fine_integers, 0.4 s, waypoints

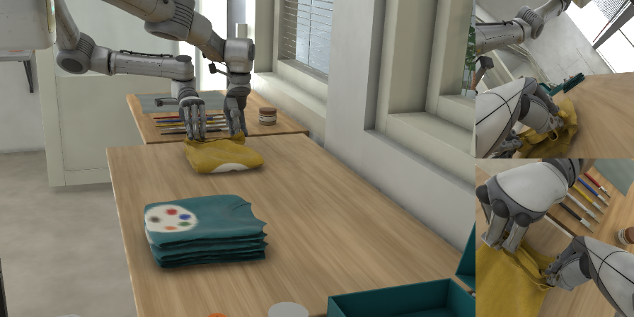R 602 168 49, 0 -57 -82, 0 82 -57, 0, tips 17 40 136, 28 53 135, 6 55 136, -11 51 131. L 476 172 51, 0 -64 -77, 1 77 -64, 0, tips 16 -39 135, 24 -53 135, 8 -55 137, -11 -51 132. Base. Camera 162 -1369 532, 26 91 -33, 96 -27 1
60220,16779,4932,52,29992,-9338,0,1673,4034,13553,2787,5279,13530,553,5530,13575,-1112,5146,13134,47559,17178,5114,89,29517,-10663,0,1646,-3863,13546,2382,-5294,13521,831,-5516,13702,-1140,-5119,13153,0,0,0

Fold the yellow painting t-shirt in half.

60165,17512,4740,47,30112,-8906,0,1972,6532,12561,2180,3982,12989,550,4833,13236,-1113,5217,13132,47548,17817,4962,76,29492,-10814,0,1942,-6444,12554,2175,-4292,13085,624,-4490,13176,-1140,-5172,13131,1,14,4
